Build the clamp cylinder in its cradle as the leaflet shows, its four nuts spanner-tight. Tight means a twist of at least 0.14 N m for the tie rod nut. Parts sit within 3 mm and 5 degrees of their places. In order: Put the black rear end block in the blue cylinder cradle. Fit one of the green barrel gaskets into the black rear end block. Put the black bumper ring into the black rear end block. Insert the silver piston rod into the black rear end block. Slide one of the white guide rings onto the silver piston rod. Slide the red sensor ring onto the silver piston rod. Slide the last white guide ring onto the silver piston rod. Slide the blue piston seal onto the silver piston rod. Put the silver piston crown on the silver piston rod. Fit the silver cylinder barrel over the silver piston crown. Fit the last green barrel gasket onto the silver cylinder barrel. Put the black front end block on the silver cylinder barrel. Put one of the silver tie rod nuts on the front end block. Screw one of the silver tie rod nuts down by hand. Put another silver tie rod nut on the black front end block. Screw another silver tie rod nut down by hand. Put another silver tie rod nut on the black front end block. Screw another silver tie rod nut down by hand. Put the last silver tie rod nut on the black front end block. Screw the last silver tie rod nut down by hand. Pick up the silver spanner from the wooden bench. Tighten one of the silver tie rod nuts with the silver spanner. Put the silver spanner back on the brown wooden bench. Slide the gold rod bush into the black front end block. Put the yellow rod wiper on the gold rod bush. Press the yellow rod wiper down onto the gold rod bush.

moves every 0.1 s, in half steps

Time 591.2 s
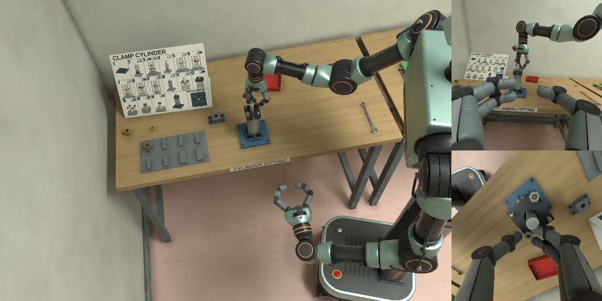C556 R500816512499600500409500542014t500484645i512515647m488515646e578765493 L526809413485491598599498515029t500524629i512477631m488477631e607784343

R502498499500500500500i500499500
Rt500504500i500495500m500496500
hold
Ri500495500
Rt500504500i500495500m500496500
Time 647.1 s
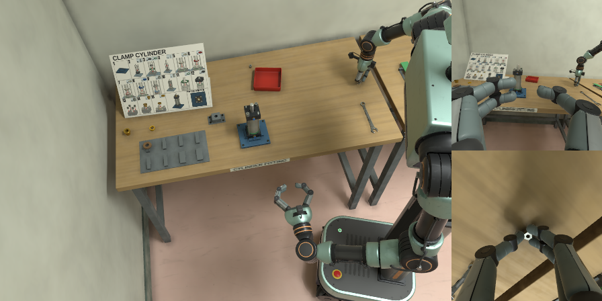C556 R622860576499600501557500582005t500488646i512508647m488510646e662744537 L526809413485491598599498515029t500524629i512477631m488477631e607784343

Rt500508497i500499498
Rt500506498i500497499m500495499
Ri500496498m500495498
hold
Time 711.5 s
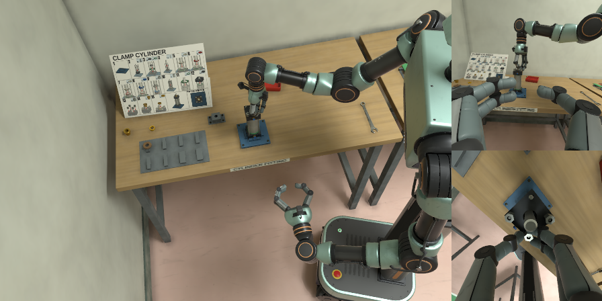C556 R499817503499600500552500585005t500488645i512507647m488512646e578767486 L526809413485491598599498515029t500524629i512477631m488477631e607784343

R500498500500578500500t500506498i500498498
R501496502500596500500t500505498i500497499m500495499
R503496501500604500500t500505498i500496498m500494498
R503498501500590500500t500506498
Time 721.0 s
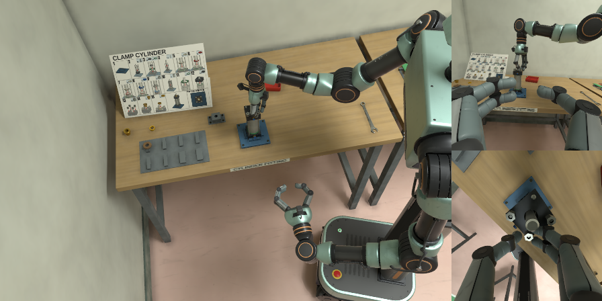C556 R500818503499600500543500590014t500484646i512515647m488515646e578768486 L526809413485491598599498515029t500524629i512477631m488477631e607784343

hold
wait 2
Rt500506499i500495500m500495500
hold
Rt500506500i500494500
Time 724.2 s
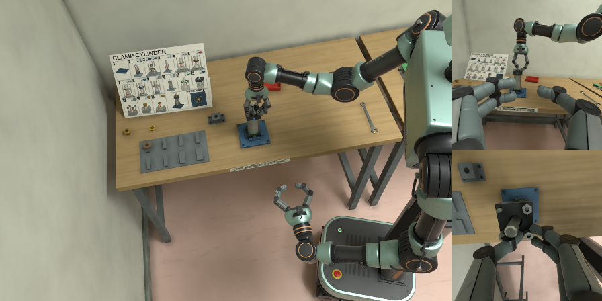C556 R500817504500600501598500521012t500486646i512513647m488514646e578767487 L526809413485491598599498515029t500524629i512477631m488477631e607784343

R503498497500422500500
R503498497500402500500t500499500i500501500
R506498498498394501500
R504498499498410501500
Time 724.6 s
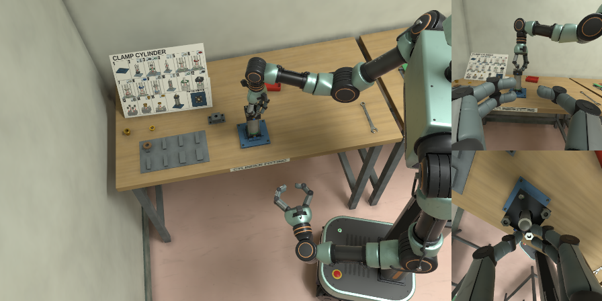C556 R500817503500600500562500579013t500485646i512514647m488514646e578767486 L526809413485491598599498515029t500524629i512477631m488477631e607784343

R504500499500436500500
R502498499501462502500
R502498499501484502500m500501500
R503498501500496500500t500499500i500501500
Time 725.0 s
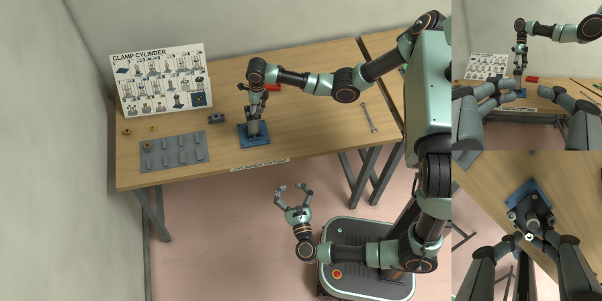C556 R499817503499600500541500591013t500485646i512514647m488515646e579768486 L526809413485491598599498515029t500524629i512477631m488477631e607784343

hold
Rt500506500i500495500m500495500
Rt500506500i500495500m500495500
Ri500495500
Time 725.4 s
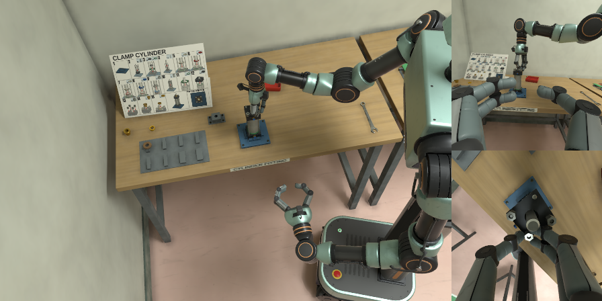C556 R499817503499600500541500591006t500489646i512511647m488512647e578767486 L526809413485491598599498515029t500524629i512477631m488477631e607784343

Rt500506500i500495500m500495500
Rt500501500i500494500m500500499
Rt500500499
R502498499500508500500t500505498i500498499m500497499
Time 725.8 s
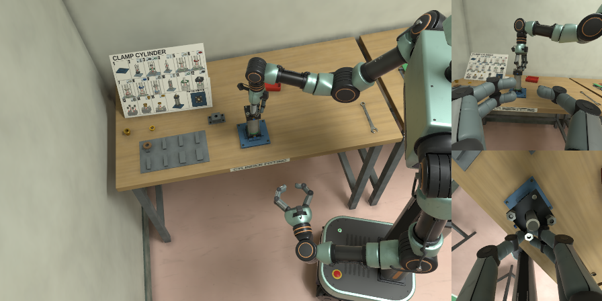C556 R499817503499600500542500591005t500489646i512508648m488512646e578767486 L526809413485491598599498515029t500524629i512477631m488477631e607784343

R502498499500524500500t500509496i500497497m500494498
R502498499500548500500m500493499
R503498501500578500500i500496498m500494498
R503498501500598500500
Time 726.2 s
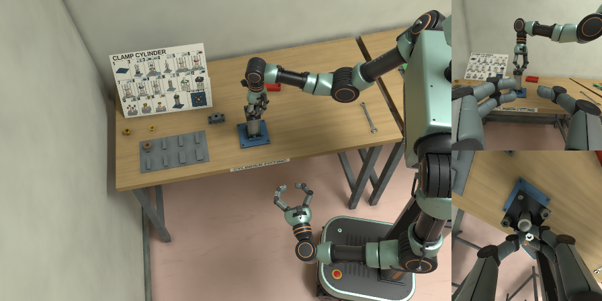C556 R499818503500600500575500566002t500491646i512509646m488510647e578767486 L526809413485491598599498515029t500524629i512477631m488477631e607784343

R503496501500606500500i500495498
R503496501500592500500m500494498
R504496501500564500500t500508497i500494498
R504496501501538502500t500504498i500497499m500497499
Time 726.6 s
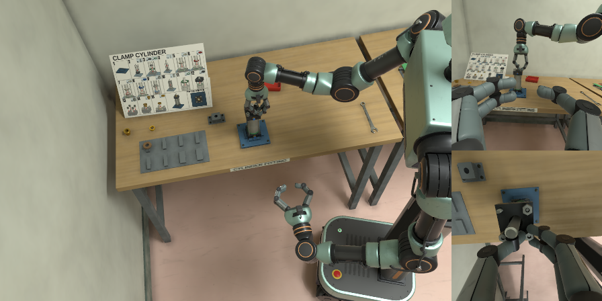C556 R500818505500600500599500513002t500490646i512508646m488510647e578767487 L526809413485491598599498515029t500524629i512477631m488477631e608784343

Rt500501500i500501500m500501500
Rt500499500i500502500m500502500
Rt500498500i500503500m500503500
Rt500496499i500504500m500504500
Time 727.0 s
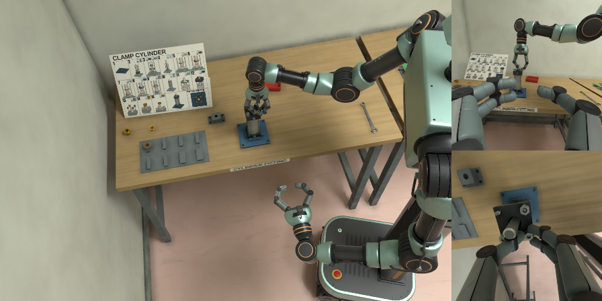C556 R500817505499600501600501510007t500488646i512510647m488512647e579768487 L526809413485491598599498515029t500524629i512477631m488477631e608784343

Rt500495499i500505500m500505500
Ri500505500m500502500
Rt500498500
R502498499500492500500i500501500
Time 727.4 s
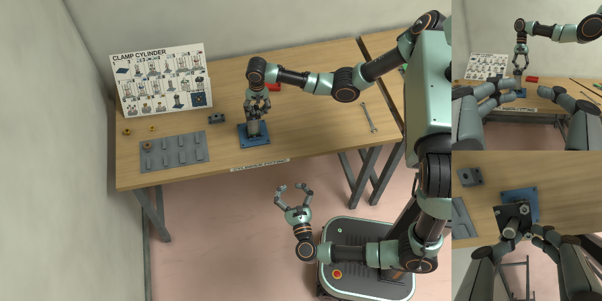C556 R500817505499600501599501510015t500484645i512515647m488515647e579768487 L526809413485491598599498515029t500524629i512477631m488477631e607784343

R502498499500478500500
R501498497500452500500
R501498497500420500500
R501498497500402500500
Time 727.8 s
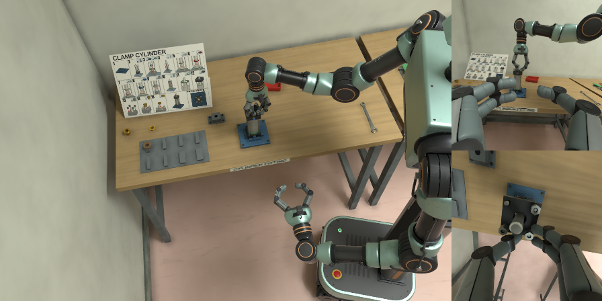C556 R499817504499600500586500551014t500484645i512515647m488515647e578767487 L526809413485491598599498515029t500524629i512477631m488477631e607784343

R503498497500396500500
R506498498500410500500
R506498500500436500500
R504498501500462500500
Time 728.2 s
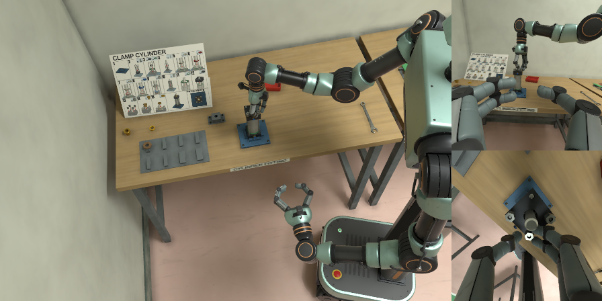C556 R500817503499600500545500590014t500484645i512515647m488515647e578768486 L526809413485491598599498515029t500524629i512477631m488477631e607784343

hold
hold
hold
Rt500505500i500495500m500495500
hold
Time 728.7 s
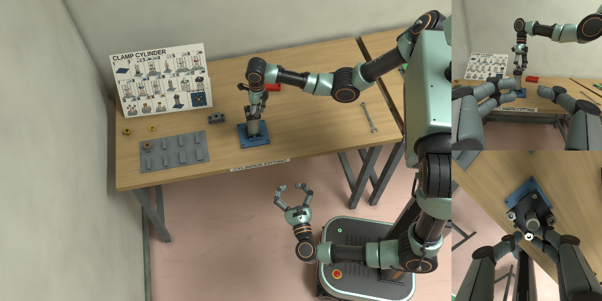C556 R500817503500600500542500591013t500485645i512514647m488514647e578767486 L526809413485491598599498515029t500524629i512477631m488477631e607784343

Rt500505500i500495500m500495500
Rt500505500i500495500m500494500
Rt500503500i500495500m500499500
Rt500500499i500494500
R502498499500508500500t500503499i500498499m500496499
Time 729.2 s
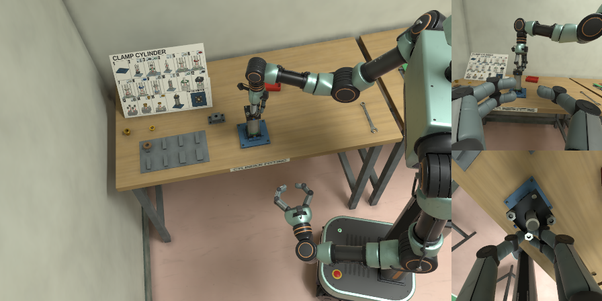C556 R500817503499600500542500591004t500489646i512509648m488511647e578767486 L526809413485491598599498515029t500524629i512477631m488477631e607784343

R500498500500522500500t500506498i500496498m500493498
R500498500500548500500t500508497i500496497m500492497
R501498502501580502500
R501498502501598502500t500507497i500496498
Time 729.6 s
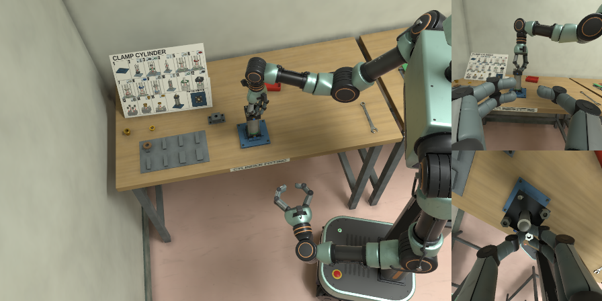C556 R499817503499600500569500572002t500490646i512508647m488510647e578767486 L526809413485491598599498515029t500524629i512477631m488477631e607784343

R503498501500606500500t500507497m500493497
R503498501500590500500t500508497i500495498m500492497
R504498501500566500500t500509496
R504498499500536500500t500504498i500497499m500496498
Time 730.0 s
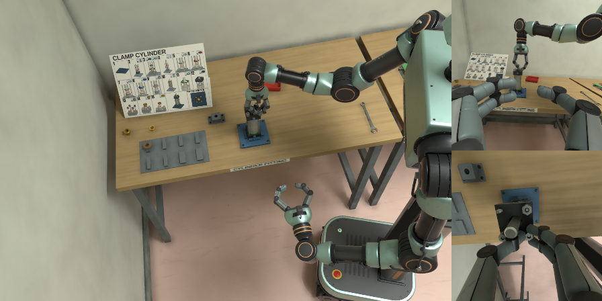C556 R500817505500600501599500517002t500490646i512508646m488509647e578767487 L526809413485491598599498515029t500524629i512477631m488477631e607784343

R504498499500516500500t500499500i500501500m500501500
Rt500498500i500502500m500502500
Rt500497500i500503500m500503500
Rt500497500i500504500m500504500
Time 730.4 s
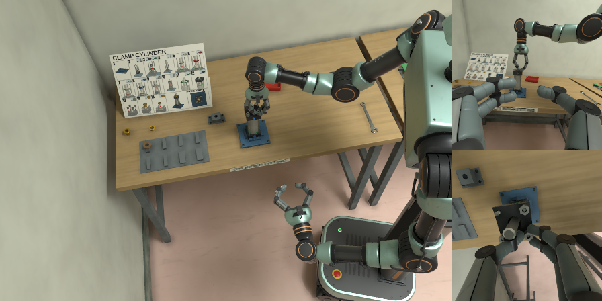C556 R500817505500600501600500509007t500487646i512510646m488512647e578767487 L526809413485491598599498515029t500524629i512477631m488477631e608784343

Rt500496500i500506500m500505500
Ri500506500m500503500
Ri500505501
Ri500502501
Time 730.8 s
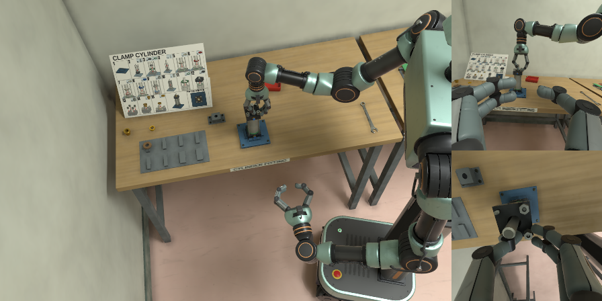C556 R500817504500600501600500510015t500484646i512516647m488515647e579767487 L526809413485491598599498515029t500524629i512477631m488477631e608784343

hold
R502496499500492500500i500499500
R504496499500476500500
R504496499500452500500
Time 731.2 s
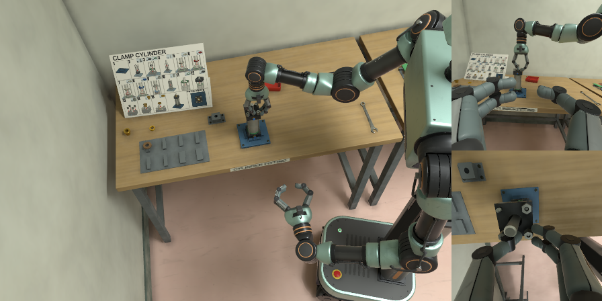C556 R500817504500600501598500521015t500484646i512516647m488515647e578767487 L526809413485491598599498515029t500524629i512477631m488477631e607784343

R504498499500422500500
R502498499500400500500
R504498499500394500500
R504498499500410500500
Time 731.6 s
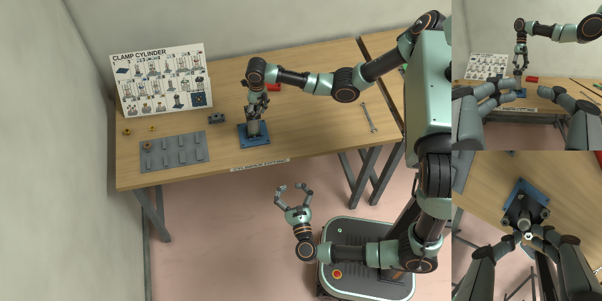C556 R500817503500600500562500579015t500484646i512516647m488515647e578767486 L526809413485491598599498515029t500524629i512477631m488477631e607784343

R506498498500436500500
R504498499500462500500
hold
R503498501498496501500
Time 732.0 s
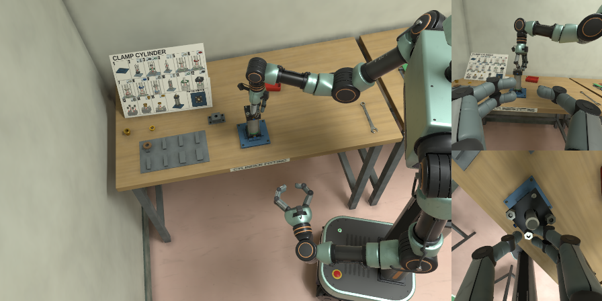C556 R500817503500600500541500591015t500484646i512516647m488515647e579768486 L526809413485491598599498515029t500524629i512477631m488477631e607784343

hold
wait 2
R502498499
R502500499t500505500i500495500m500495500
Rt500506500i500494500m500494500
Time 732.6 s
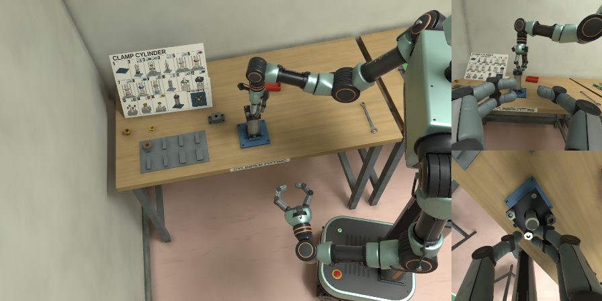C556 R500817503499600500541501591013t500484646i512515647m488514647e579768487 L526809413485491598599498515029t500524629i512477631m488477631e607784343

Rt500506500i500494500m500494500
Rt500506499i500498499m500494499
R502498499500502500500t500501499i500498499
R500498500500516500500t500504498i500496498m500497498
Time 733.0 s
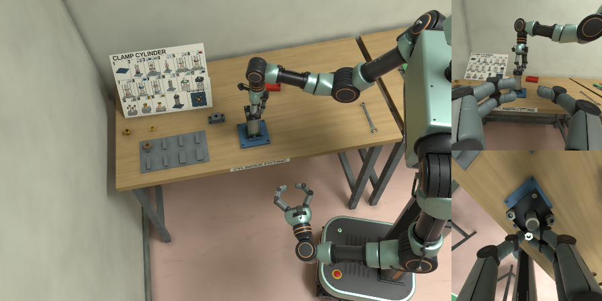C556 R500818503499600500542501591004t500490646i512511647m488509647e579768487 L526809413485491598599498515029t500524629i512477631m488477631e607784343

R500498500500534500500t500507497i500493498m500495498
R500498500501564502500t500508497
R501498502503590501500t500506498i500496499
R501498502500602500500m500495498
